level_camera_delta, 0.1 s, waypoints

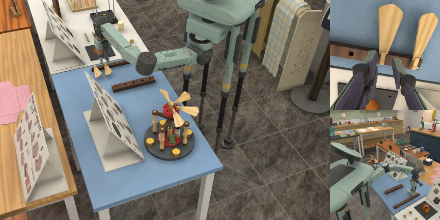R -324 1352 1816, -3 100 4, -84 0 -55, 23. Base. Camera 1430, 2 70 72, 100 -2 0

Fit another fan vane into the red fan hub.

R504512501500499500500 B500501500
